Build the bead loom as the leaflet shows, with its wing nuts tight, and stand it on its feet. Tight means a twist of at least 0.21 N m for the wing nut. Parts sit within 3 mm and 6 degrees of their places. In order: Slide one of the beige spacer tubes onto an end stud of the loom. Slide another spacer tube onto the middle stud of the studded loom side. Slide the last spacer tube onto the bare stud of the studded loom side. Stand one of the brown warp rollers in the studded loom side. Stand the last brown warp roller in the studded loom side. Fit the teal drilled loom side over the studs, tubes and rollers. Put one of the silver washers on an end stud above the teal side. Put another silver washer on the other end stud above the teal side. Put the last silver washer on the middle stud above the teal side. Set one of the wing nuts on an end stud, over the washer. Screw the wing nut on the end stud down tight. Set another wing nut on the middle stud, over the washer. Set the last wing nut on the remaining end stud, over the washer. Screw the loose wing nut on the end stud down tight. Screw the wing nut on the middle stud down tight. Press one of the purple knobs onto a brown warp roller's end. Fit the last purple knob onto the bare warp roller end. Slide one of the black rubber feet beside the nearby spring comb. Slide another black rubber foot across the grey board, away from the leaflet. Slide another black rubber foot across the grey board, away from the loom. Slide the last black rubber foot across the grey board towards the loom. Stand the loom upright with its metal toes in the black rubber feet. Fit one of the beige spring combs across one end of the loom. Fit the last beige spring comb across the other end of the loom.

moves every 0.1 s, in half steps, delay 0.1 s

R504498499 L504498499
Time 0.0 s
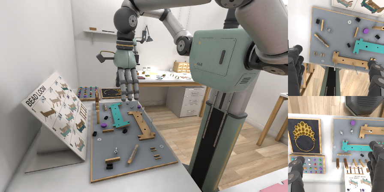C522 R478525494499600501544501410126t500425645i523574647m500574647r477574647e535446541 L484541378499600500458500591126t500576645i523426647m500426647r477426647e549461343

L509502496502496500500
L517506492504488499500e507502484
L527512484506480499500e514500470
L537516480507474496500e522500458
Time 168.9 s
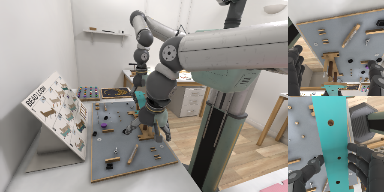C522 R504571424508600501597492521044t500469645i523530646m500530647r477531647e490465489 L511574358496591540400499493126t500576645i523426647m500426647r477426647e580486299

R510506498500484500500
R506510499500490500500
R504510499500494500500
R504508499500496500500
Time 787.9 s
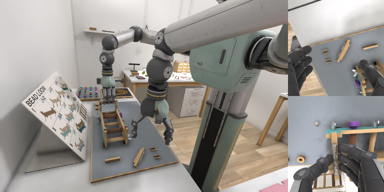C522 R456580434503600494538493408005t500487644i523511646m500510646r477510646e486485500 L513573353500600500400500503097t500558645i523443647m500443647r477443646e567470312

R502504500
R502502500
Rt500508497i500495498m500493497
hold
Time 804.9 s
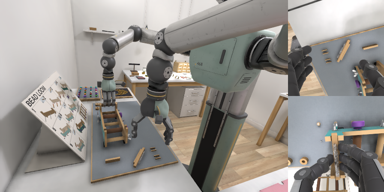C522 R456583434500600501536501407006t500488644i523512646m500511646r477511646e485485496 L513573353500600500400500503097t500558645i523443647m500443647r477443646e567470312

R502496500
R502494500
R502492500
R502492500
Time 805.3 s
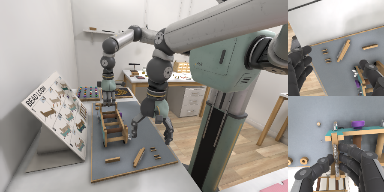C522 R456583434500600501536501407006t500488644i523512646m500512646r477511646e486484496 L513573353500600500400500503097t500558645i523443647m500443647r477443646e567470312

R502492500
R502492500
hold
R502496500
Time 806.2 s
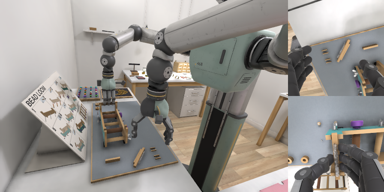C522 R456581434500600500536500407006t500488645i523512646m500512646r477511646e486484496 L513573353500600500400500503097t500558645i523443647m500443647r477443646e567470312

R502492502498498498500
R502490500
R502490500
R502490500
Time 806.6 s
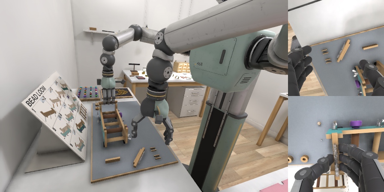C522 R456580434500600499537499407006t500488645i523512646m500512646r477511646e486483497 L513573353500600500400500503097t500558645i523443647m500443647r477443646e567470312

hold
hold
R502500500
R502502500
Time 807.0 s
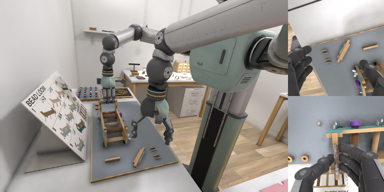C522 R456579434500600499537499407006t500488645i523512646m500512646r477511646e486483497 L513573353500600500400500503097t500558645i523443647m500443647r477443646e567470312

R504504499
hold
R504500501
Ri500496499r500495499
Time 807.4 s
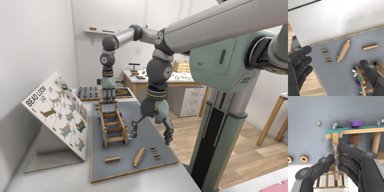C522 R456580434500600499537499407003t500490644i523511645m500510646r477510646e486483497 L513573353500600500400500503097t500558645i523443647m500443647r477443646e567470312

hold
R502498500m500495498
Rt500506497r500496498
R500500502496498499500t500505498i500497499m500495499
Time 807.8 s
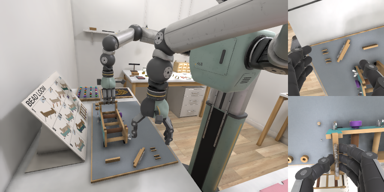C522 R456580434500600499537499407003t500490644i523511646m500510646r477509646e486483497 L513573353500600500400500503097t500558645i523443647m500443647r477443646e567470312

R500502502491496498500m500496499
R502502502493496497500r500497499
R502500502
Rt500504499i500499500
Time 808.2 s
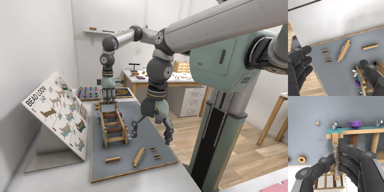C522 R456581434502600495539494408001t500491644i523510645m500509646r477509646e486484500 L513573353500600500400500503097t500558645i523443647m500443647r477443646e567470312

Rt500503499
hold
Rr500498500
Rt500502499r500499500
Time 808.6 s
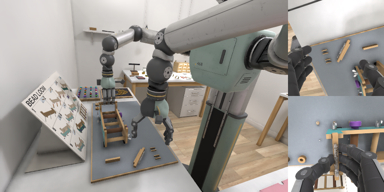C522 R456581434502600495539494408001t500490644i523511646m500509646r477508646e486484500 L513573353500600500400500503097t500558645i523443647m500443647r477443646e567470312

R502500502m500498500
R504502499t500501500i500499500e499496494
R504504501
R502504502t500501500m500499499
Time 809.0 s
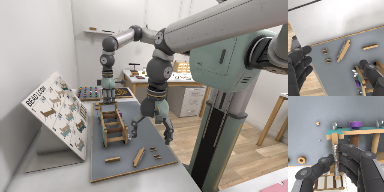C522 R456581434502600495539495408002t500490644i523511646m500509647r477509646e486484499 L513573353500600500400500503097t500558645i523443647m500443647r477443646e567470312

R502504502t500501500r500499500
R502504502i500499500
R504506501i500500499m500499500
R502506500t500500499i500501500
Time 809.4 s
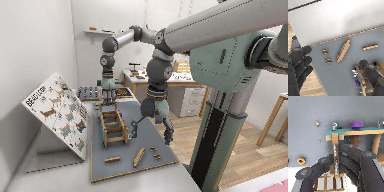C522 R456583434502600495539495408002t500489645i523511646m500510646r477509647e486485499 L513573353500600500400500503097t500558645i523443647m500443647r477443646e567470312

R502504500t500500499r500500499
R502502500t500500499
R502502502t500501500i500499500
Rt500504499i500498500m500497499r500498500
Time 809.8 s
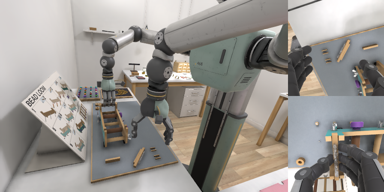C522 R456584434502600495539494408003t500489644i523512646m500510647r477509646e486485499 L513573353500600500400500503097t500558645i523443647m500443647r477443646e567470312

Rt500507498i500496499m500496498r500497499
hold
Rt500504499i500497499m500496499r500497499
Rt500503499i500498499m500497499r500498500
Rt500501500i500499500m500499500r500499500
Rt500501500i500499500m500500499r500500499
Rt500500499i500501500m500501500r500501500
Rt500499500
Ri500501500m500501500r500501500
R502500500t500498500i500502500m500501500r500502500
Rt500494500i500505500m500505500r500505500
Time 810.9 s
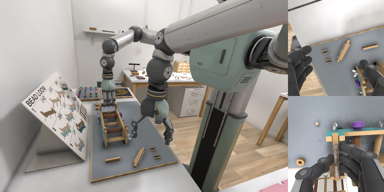C522 R456584434502600495539495408005t500489645i523513647m500511647r477511646e486485499 L513573353500600500400500503097t500558645i523443647m500443647r477443646e567470312

R502498500t500491500i500507500m500507500r500508500
Rm500507500
Ri500502500
hold
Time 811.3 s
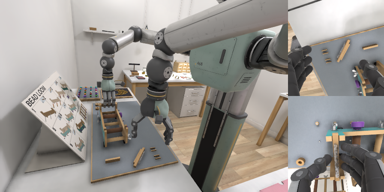C522 R456584434502600495539495408018t500481645i523519647m500518646r477517646e486485499 L513573353500600500400500503097t500558645i523443647m500443647r477443646e567470312

hold
R502496502
R502494502
R502488500500502502500
R504480499505504503500
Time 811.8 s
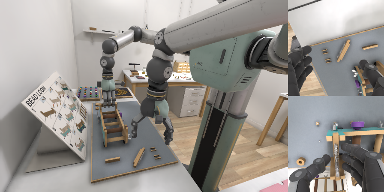C522 R456583434502600495539495408021t500480645i523519647m500519647r477519646e486485499 L513573353500600500400500503097t500558645i523443647m500443647r477443646e567470312

R504476499509504502500
R503474497509504502500
R502480498
R502490500502500502500
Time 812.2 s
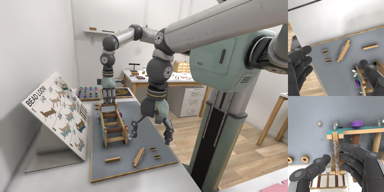C522 R456579434500600500536500407021t500480645i523519647m500519647r477519646e486482497 L513573353500600500400500503097t500558645i523443647m500443647r477443646e567470312

hold
hold
Rt500503500i500497500m500497500r500497500
Rt500504500i500495500m500495500r500496500
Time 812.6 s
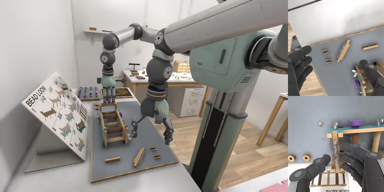C522 R456578434500600501536501407021t500480645i523518647m500519647r477518646e486482496 L513573353500600500400500503097t500558645i523443647m500443647r477443646e567470312

Ri500495500
Rt500504500i500495500m500495500r500496500
Rt500504500i500495500m500495500r500496500
Rt500504500i500495500m500495500r500496500
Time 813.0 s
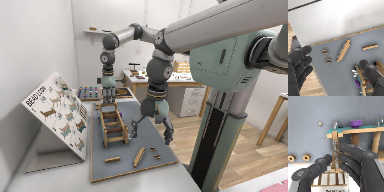C522 R456578434500600501536501407010t500485645i523512647m500513647r477513646e486482496 L513573353500600500400500503097t500558645i523443647m500443647r477443646e567470312

Rt500504500i500495500m500495500r500496500
Rt500504500i500495500m500495500r500496500
Rt500504500i500495500m500495500r500496500
Rt500504500i500496500m500495500r500496500
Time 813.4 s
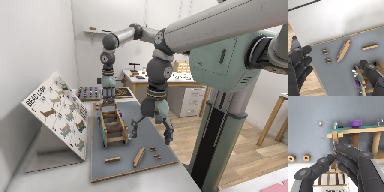C522 R456578434500600501536501407000t500489645i523507647m500507647r477509646e486482496 L513573353500600500400500503097t500558645i523443647m500443647r477443646e567470312

Rt500504500m500497500r500496500
Rt500504500r500496500
R502500500t500505498i500496498m500495498r500498499
R502504500t500514493i500491496m500490496r500493497
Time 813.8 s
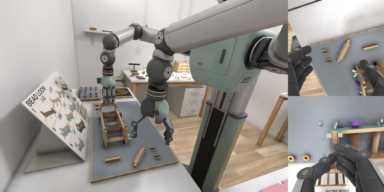C522 R456578434500600500536501407000t500491645i523505647m500506647r477505646e486482496 L513573353500600500400500503097t500558645i523443647m500443647r477443646e567470312

R502506500t500520489i500487494m500486494r500491495
R500508502t500515492i500491496m500488495r500494497
R499512504t500509496i500494498m500490496r500498499
R499514506t500505498i500497499m500492497r500500501
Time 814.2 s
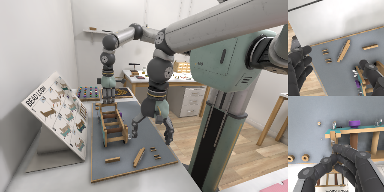C522 R456579433500600500536500407000t500494644i523502646m500507648r477502645e486482496 L513573352500600500400500503097t500558645i523443647m500443647r477443646e567470312

R499518506t500502499i500498500m500494498r500501501
R499522506
R499524506
R499528506t500504498i500498500m500493497
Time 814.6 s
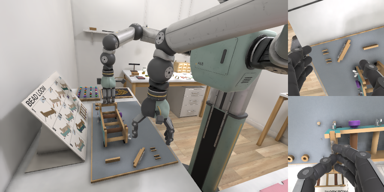C522 R456579433500600500536500407000t500493644i523502645m500507648r477502645e486483496 L514573352500600500400500503097t500558645i523443647m500443647r477443646e567470312

Rt500505498
R500528508t500506498i500498500m500492497r500501500
hold
Rt500508497i500497500m500492497r500499500
hold
R500524508t500509496i500496499m500491496
R500516508
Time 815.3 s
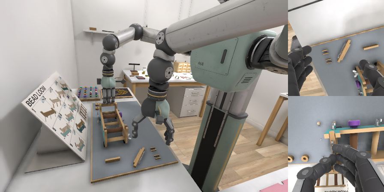C522 R456579433500600500536500407000t500493643i523502644m500506648r477502644e486483495 L514573352500600500400500503097t500558645i523443647m500443647r477443646e567470312

R499508506t500511495i500495499m500490495r500498499
R499500506
R499496506t500512494i500493498m500489495r500497499
Rt500508496i500495498m500491496r500498499
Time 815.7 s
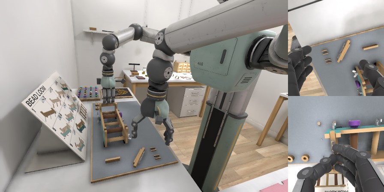C522 R456579433500600501536500407000t500494643i523502645m500506647r477502645e486483496 L513574352500600500400500503097t500558645i523443647m500443647r477443646e567470312

Rt500504498i500497499m500493497r500500501
Rt500502500i500498500m500494498r500501501
hold
Rt500501500i500500499m500495498r500502500
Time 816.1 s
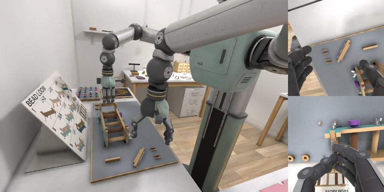C522 R456578434500600500536500407000t500494643i523502646m500507648r477503645e486482496 L513573352500600500400500503097t500558645i523443647m500443647r477443646e567470312

Rt500496500i500506500m500501499r500507501
Rt500489501i500512500m500509499r500512501
Rt500488501i500513501m500511499r500513501
Ri500512501
